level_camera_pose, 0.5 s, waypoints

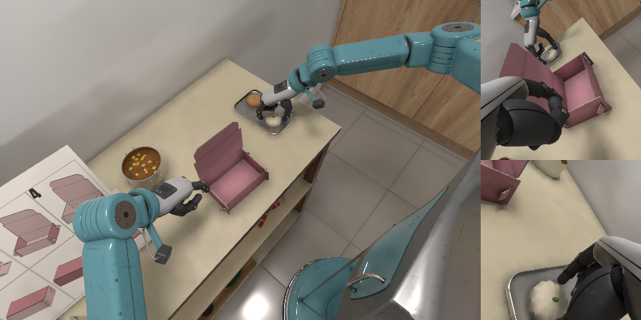R 63 669 543, -2 100 1, -100 -2 9, 37, tips 15 11 125, 15 82 126, 6 44 75. L -151 575 214, 0 100 0, -48 0 -88, 0, tips 32 -78 94, 29 -110 121, 6 -41 64. Base. Camera 1511, -5 86 51, 100 5 0
R516667386498600501400498509037t500500500i500500500m500500500 L462644304500600500452500412000t500500500i500500500m500500500 B500500500

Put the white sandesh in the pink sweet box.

R516668386498600501400498509030t500504500i500493500m500500499
